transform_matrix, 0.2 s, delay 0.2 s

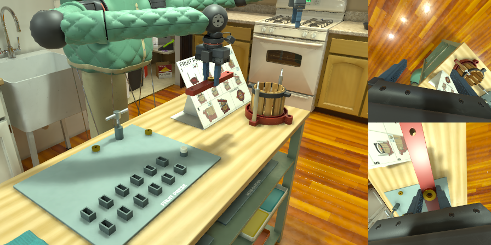R 814 -237 256, 0 -1 -100, 100 3 0, 32. L 810 492 362, 0 0 -100, 51 -86 0, 110. Base. Camera 1396 -1097 615, -57 69 -45, 77 63 0
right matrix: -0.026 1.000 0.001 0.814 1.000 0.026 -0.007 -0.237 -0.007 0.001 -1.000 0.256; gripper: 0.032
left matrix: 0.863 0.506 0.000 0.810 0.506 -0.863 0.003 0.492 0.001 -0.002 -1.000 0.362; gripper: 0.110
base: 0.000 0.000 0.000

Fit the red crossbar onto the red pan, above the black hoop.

right matrix: -0.017 1.000 -0.005 0.834 1.000 0.017 -0.002 -0.120 -0.002 -0.005 -1.000 0.285; gripper: 0.000
left matrix: 0.863 0.506 0.001 0.810 0.506 -0.863 0.003 0.492 0.002 -0.003 -1.000 0.362
